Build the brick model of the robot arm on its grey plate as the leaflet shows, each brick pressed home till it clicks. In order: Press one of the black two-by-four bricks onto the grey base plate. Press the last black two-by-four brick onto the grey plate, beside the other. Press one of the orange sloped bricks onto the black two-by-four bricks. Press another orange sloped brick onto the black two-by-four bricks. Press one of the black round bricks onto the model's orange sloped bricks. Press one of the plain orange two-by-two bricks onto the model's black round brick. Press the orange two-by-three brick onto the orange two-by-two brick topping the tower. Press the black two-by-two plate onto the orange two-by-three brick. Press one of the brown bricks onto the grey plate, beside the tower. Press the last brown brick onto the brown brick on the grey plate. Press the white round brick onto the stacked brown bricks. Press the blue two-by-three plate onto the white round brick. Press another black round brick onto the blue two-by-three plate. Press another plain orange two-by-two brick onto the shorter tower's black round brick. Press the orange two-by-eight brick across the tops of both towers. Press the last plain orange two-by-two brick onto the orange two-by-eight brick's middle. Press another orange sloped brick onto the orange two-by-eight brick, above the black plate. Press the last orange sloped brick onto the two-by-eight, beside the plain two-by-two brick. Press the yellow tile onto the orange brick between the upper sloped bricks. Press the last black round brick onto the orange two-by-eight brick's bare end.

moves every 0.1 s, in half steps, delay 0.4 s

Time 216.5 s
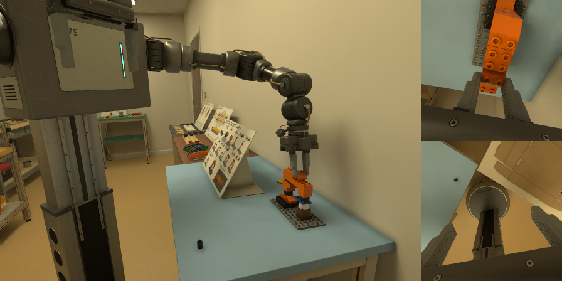C513 R455491352500600500447500415110e411400310 L572574425504598480598500520031e539481486

L500516500
L500520500
hold
hold
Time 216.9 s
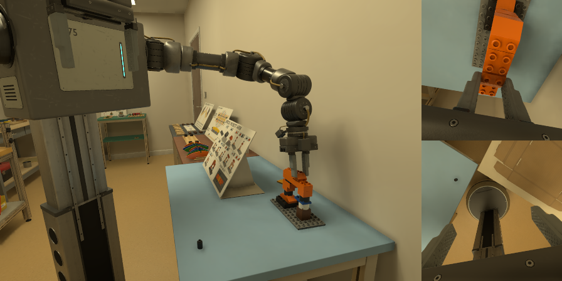C513 R455491352500600500447500415110e411400310 L572574425504598480598500520031e539481486

L500510500
L500506500
L500504500
L498502501
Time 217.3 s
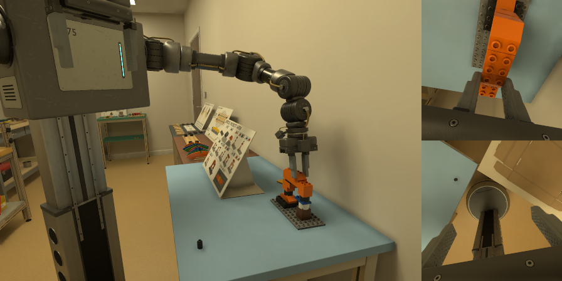C513 R455491352500600500447500415110e411400310 L572575425505598480598500520031e539482486

hold
hold
L500500500500500500513
hold
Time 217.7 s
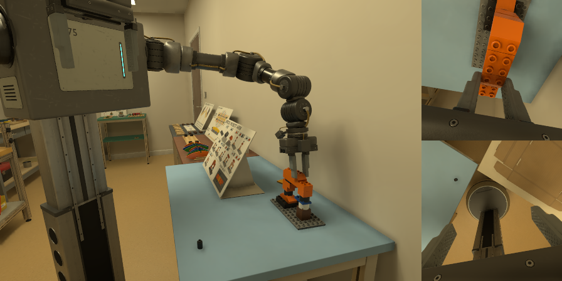C513 R455491352500600500447500415110e411400310 L572575425504598480598500520031e539482486

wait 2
L499498498
L499486498
L498470501
L502456513
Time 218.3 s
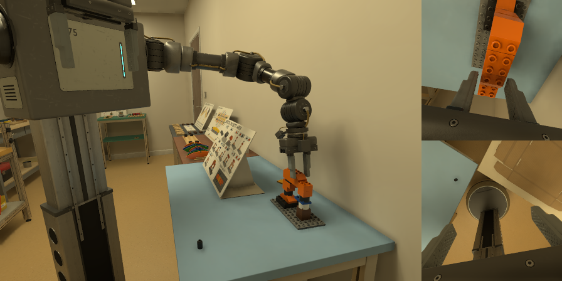C513 R455491352500600500447500415110e411400310 L572575425504598480598500520044e539482486

L504450529500500500508
L506462567503496500500
L507480600504492502500
L507504620507488503500
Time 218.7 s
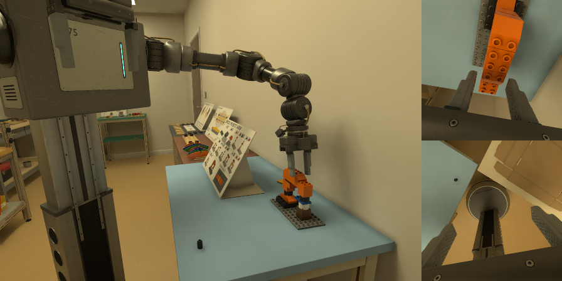C513 R455491352500600500447500415110e411400310 L572574425504598480598500520044e539480487

L508522622510484503500
L505544611511480505500
L505558607512478504500
L506568601512478504500e490518524
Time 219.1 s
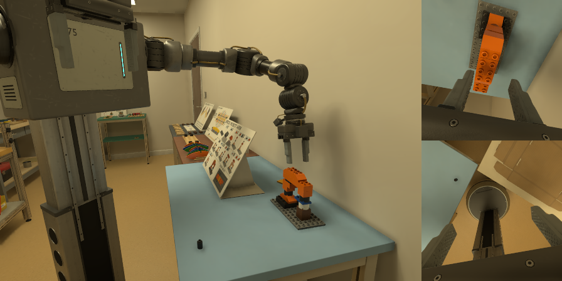C513 R455491352500600500447500415110e411400310 L573565436505598481597500523052e538476497

L507570600513478505500e492522513
L513568601511478505500
L513566601511480505500
L513556587508484504500
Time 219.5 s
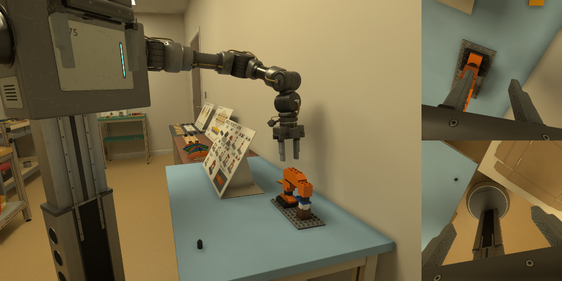C513 R455491353500600500447500415110e411400310 L574571457504599487594500534052e534478509

L511542568507488503500
L510526545
L506516530503496500500
L503510515
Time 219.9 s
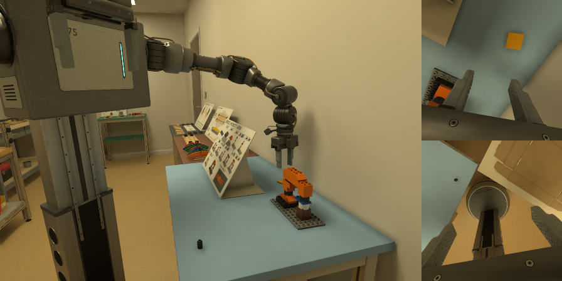C513 R455491352500600500447500415110e411400310 L576586480502600497587500549052e532483511

L501506509
hold
hold
hold
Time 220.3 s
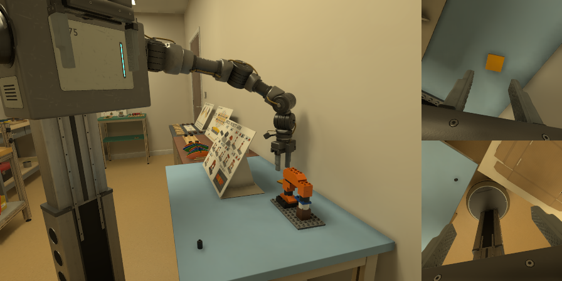C513 R455491352500600500447500415110e411400310 L578593491500600500584500554052e532487511

hold
L500522500
L500546500
L499562498500498500500
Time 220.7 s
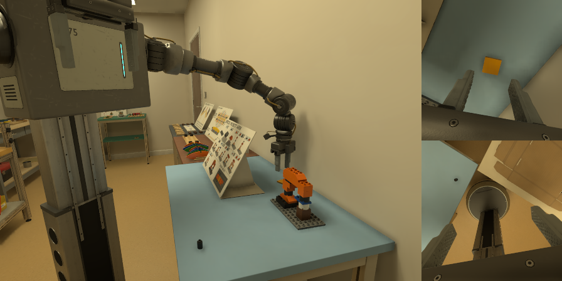C513 R455491352500600500447500415110e411400310 L578594492500600500584500554052e532488510

L502560499
L500548500
L500530500
L500516500
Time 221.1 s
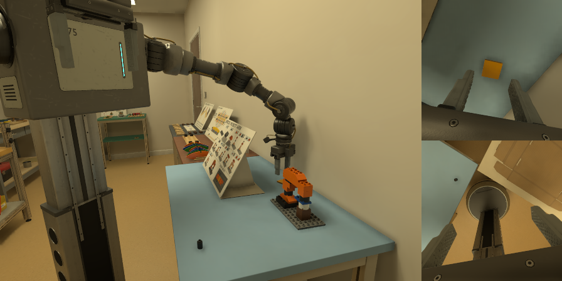C513 R455491352500600500447500415110e411400310 L578598492500600500584500554052e532491508

L500508500
L498504501
hold
L500500500
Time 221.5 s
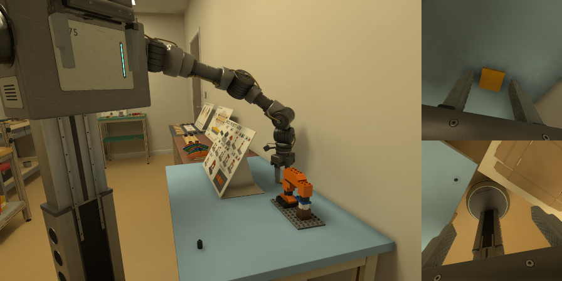C513 R455491352500600500447500415110e411400310 L578608492500600500583500555052e531498503

L500500500500500500468
hold
hold
hold
hold
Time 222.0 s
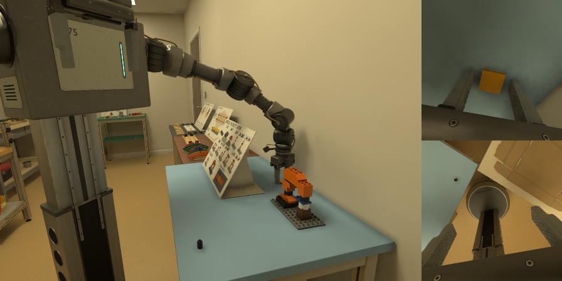C513 R455491352500600500447500415110e411400310 L578609492500600500583500555052e531499502

hold
hold
hold
L500484500
